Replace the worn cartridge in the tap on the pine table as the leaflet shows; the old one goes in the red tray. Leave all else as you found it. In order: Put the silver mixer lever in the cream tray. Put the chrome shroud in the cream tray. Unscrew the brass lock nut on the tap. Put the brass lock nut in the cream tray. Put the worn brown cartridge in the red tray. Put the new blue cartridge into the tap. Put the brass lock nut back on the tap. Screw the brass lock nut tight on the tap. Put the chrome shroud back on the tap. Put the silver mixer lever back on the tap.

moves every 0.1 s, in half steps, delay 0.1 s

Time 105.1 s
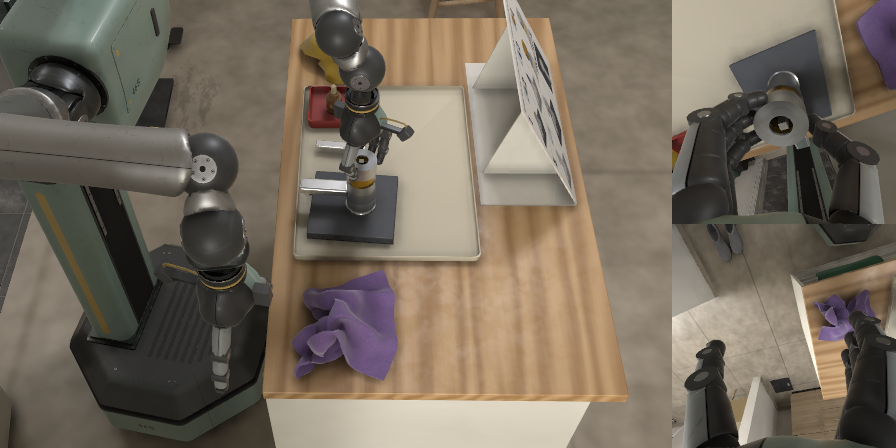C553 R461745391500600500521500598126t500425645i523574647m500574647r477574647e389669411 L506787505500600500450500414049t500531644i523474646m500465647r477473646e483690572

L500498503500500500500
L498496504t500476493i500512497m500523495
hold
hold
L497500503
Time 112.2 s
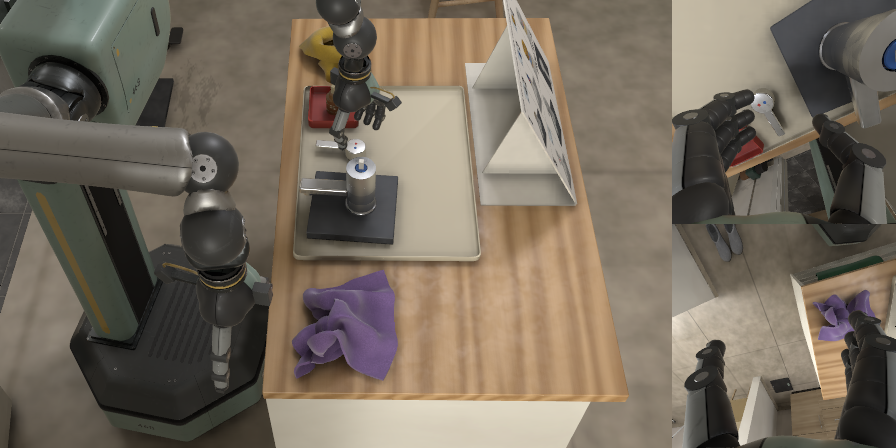C553 R461745391500600500521500598126t500425645i523574647m500574647r477574647e389669411 L503794533500600500438500421063t500541645i523461646m500460647r477461647e485691599

L498542538500506500500e504518520
L498530520
L498514507
hold
hold
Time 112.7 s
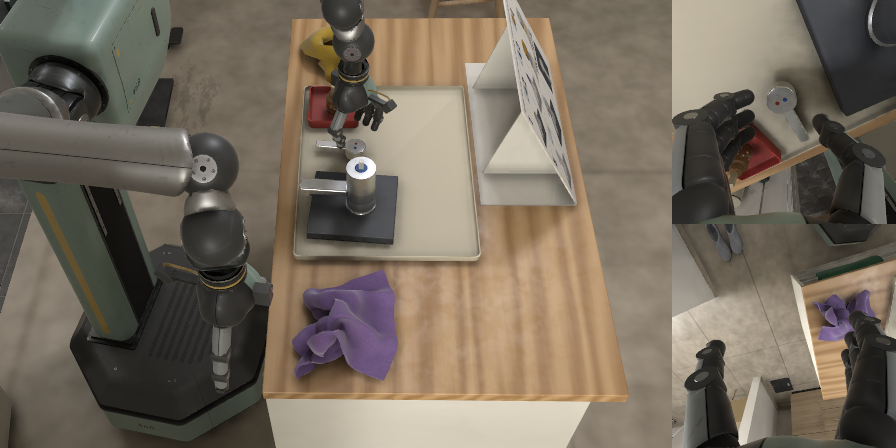C553 R461745391500600500521500598126t500425645i523574647m500574647r477574647e389669411 L503805543500600500435500424063t500540645i523461646m500460647r477461647e486696605

hold
L500512503500502500500
L501526504500504500500
L501530504500504500500
L500530503
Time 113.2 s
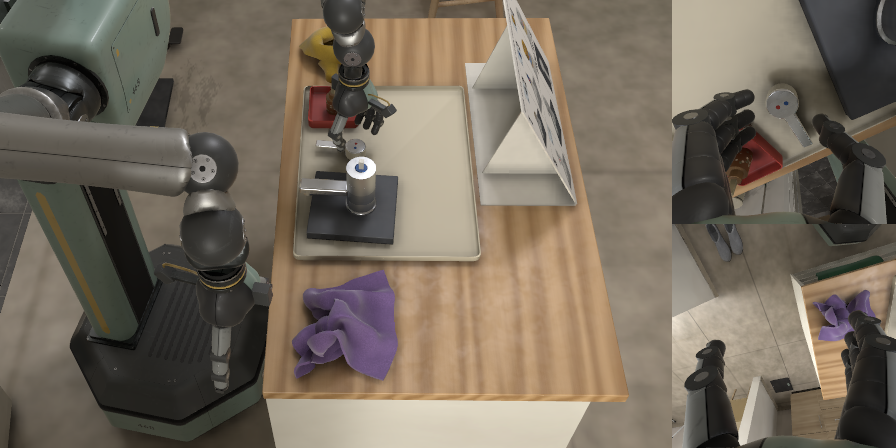C553 R461745391500600500521500598126t500425645i523574647m500574647r477574647e389669411 L503808543500600500434500425063t500540645i523461646m500460647r477461647e487697605

L498532501
L497534503t500498500i500502500m500502500r500502499
L498526504t500495500i500505500m500505500r500505499
L500516503t500492500i500508501m500508500r500509500
L498508501t500489500i500511500m500511500r500511500
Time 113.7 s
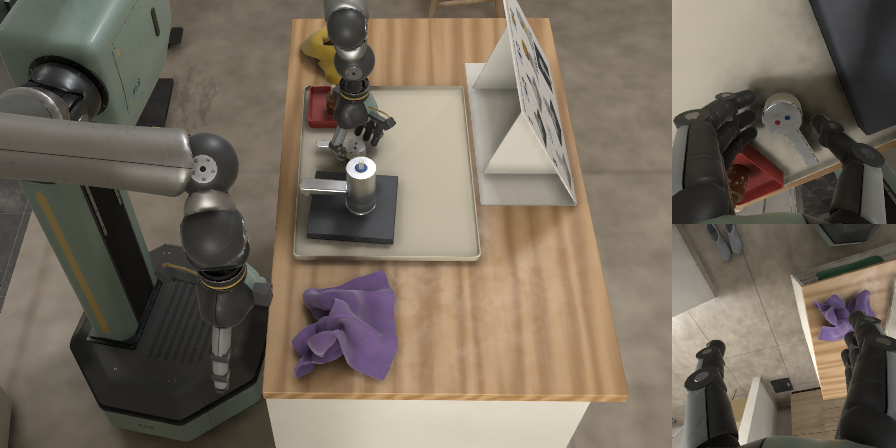C553 R461745391500600500521500598126t500425645i523574647m500574647r477574647e389669411 L503817543500600500433500426058t500538645i523464646m500463647r477463646e489703603

Lt500488500i500512500m500512500r500512500
Lt500488500i500512500m500512500r500512500
Lt500488500i500512500m500499500r500512500
Lt500495499i500501500m500503499r500501500
Lt500486495i500503498m500510497r500503498
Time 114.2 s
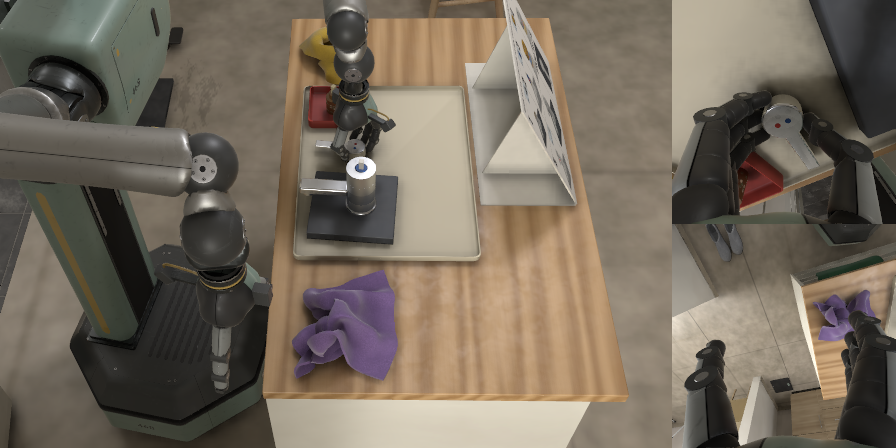C553 R461745391500600500521500598126t500425645i523574647m500574647r477574647e389669411 L503817543500600500433500426039t500528646i523478647m500471647r477478647e489703603

Lt500479491i500508496m500519495r500506497
Lt500476489i500511495m500520494r500509496
L498496501t500475490i500513496m500523494r500510497
L498480501t500476490m500524493r500507498
L497458497
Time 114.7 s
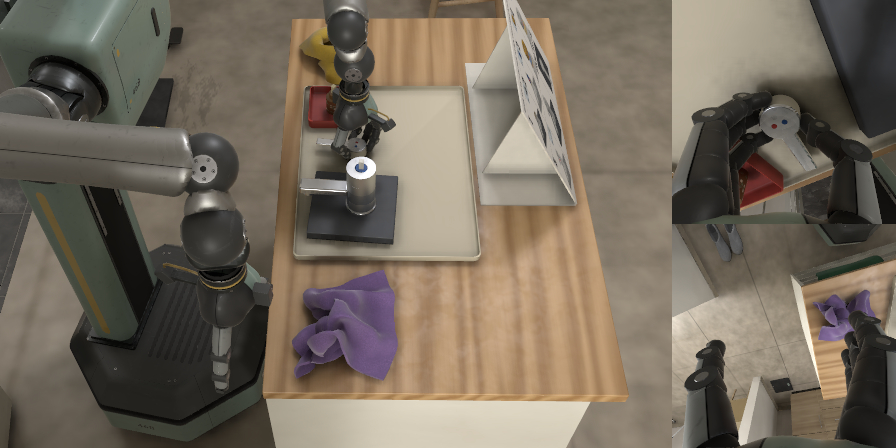C553 R461745391500600500521500598126t500425645i523574647m500574647r477574647e389669411 L503817543500600500433500426037t500524644i523479645m500469647r477483644e489703603

L499434480
L499418464
L500412448500498500500e486450462
L501414439e485452452
L503418432500498500500e486460446
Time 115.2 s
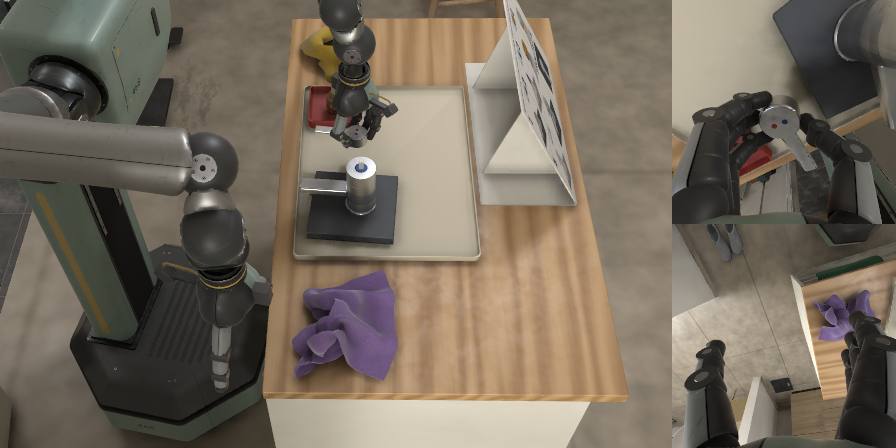C553 R461745391500600500521500598126t500425645i523574647m500574647r477574647e389669411 L503798534500600500434500425037t500524644i523479646m500469647r477483645e486693600

L503422429500496500500e485466439
L503426426
L503432426500498500500
L503444429500498500500
L502462441
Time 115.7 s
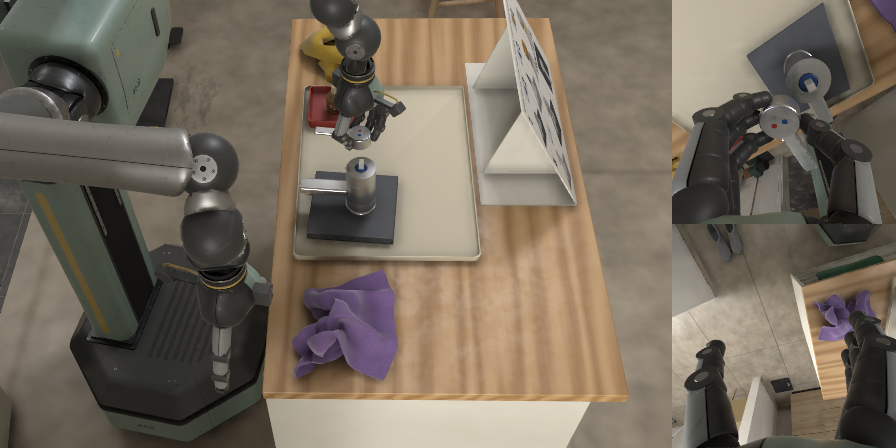C553 R461745391500600500521500598126t500425645i523574647m500574647r477574647e389669411 L504779515500600500436500424037t500524644i523479646m500469647r477483645e482684583

L501486457
L501506476
L499516493
L498516501
L498510504
